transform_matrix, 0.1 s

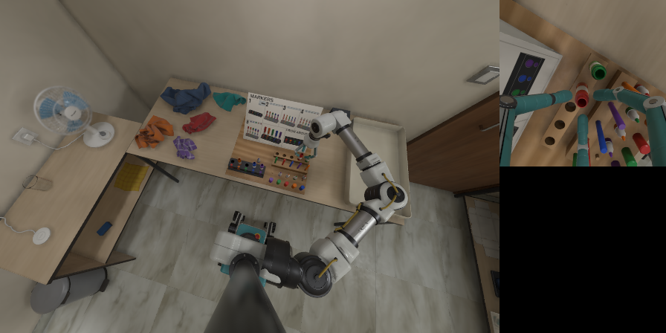R 609 -160 107, 0 0 -100, -100 -4 0, 33, tips 0 -23 199, 20 11 199, -20 11 199. Base. Camera 116 9 998, 34 11 -93, 29 -96 -1
matrix: 0.035 -0.999 -0.002 0.609 -0.999 -0.035 0.003 -0.160 -0.003 0.002 -1.000 0.107; gripper: 0.033; thumb: 0.000 -0.023 0.199; index: 0.020 0.011 0.199; middle: -0.020 0.011 0.199
base: 0.000 0.000 0.000

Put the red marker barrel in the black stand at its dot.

matrix: 0.035 -0.999 0.003 0.609 -0.999 -0.035 0.000 -0.161 0.000 -0.003 -1.000 0.078
